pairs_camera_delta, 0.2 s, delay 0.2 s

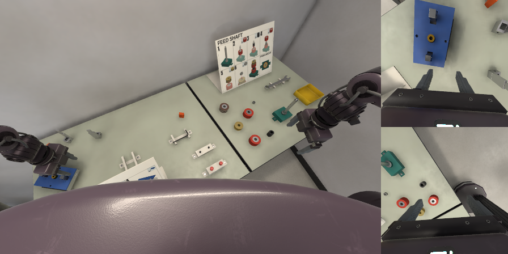R 418 42 584, 0 49 87, 1 87 -49, 110. L -522 168 638, -1 48 88, 4 -87 48, 57. Base. Camera 724, 0 -48 -88

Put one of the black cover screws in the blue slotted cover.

R: position x=+1 y=+0 z=+0 rotation rx=+0.0 ry=-0.1 rz=+0.0 | L: position x=+114 y=-27 z=+4 rotation rx=-0.1 ry=-3.0 rz=-5.9 grip=-33 | base forward=+0 left=+0 turn_left=+0.0
